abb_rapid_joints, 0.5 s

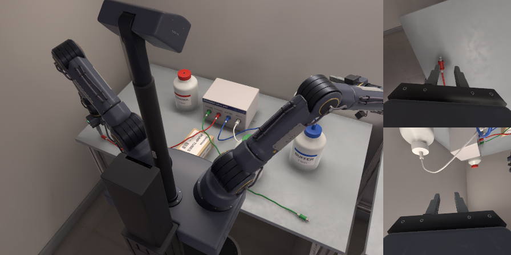R joints 24 35 -23 67 68 94 64, 560 -371 386, 47 84 -28, -87 49 0, 36. L joints 70 31 3 111 -28 20 28, 207 540 47, 1 3 -100, 94 -34 0, 36. Torso joints 591. Base. Camera -481 -414 1176, 57 37 -73, 47 -88 -7
T_ROB_R: MoveAbsJ [24.2,35.2,-22.6,67.2,68.5,93.7,64.2], vmax, fine, tool0;
T_ROB_R: g_MoveTo 35.9;
T_ROB_L: MoveAbsJ [69.6,30.6,3.3,111.0,-28.2,20.2,28.2], vmax, fine, tool0;
T_ROB_L: g_MoveTo 35.7;
Set_torso [591.5];
Set_base [0.0,0.0,0.0];

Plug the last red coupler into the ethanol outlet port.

T_ROB_R: MoveAbsJ [24.3,35.3,-22.6,67.1,68.5,93.7,64.1], vmax, fine, tool0;
T_ROB_L: MoveAbsJ [69.5,30.9,2.4,111.4,-27.6,19.3,29.7], vmax, fine, tool0;
Set_base [0.1,-0.1,0.0];
